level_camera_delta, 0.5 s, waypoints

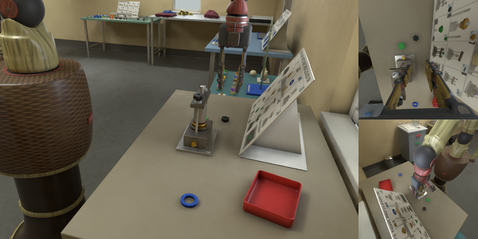R 170 278 830, 1 100 0, 96 -1 -27, 42. Base. Camera 1263, 1 44 90, 100 -3 0

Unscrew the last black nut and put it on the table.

R428462421500593501500 B500500500
